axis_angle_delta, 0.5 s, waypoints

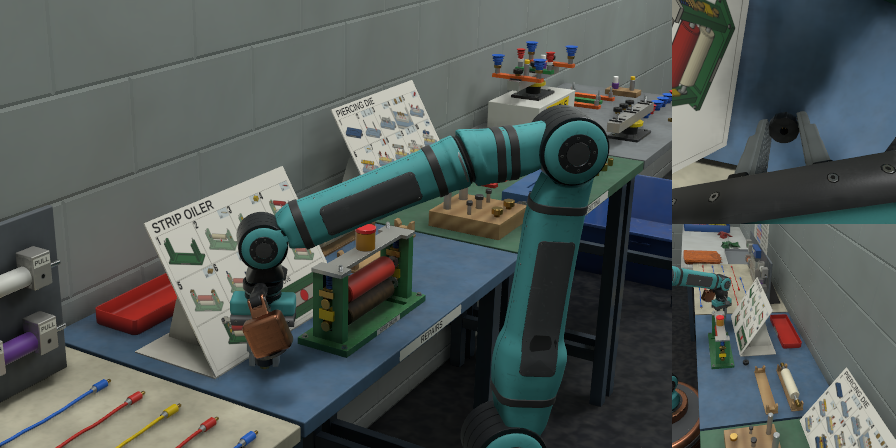R 468 191 853, 0 0 -100, -97 -25 0, 30. Base. Camera -168 1783 1724, 28 -90 -34, -95 -30 0

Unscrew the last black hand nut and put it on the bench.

position: 0.0 -0.1 -1.5; rotation: 0.97 0.24 0.01 1.8; gripper: 0.0
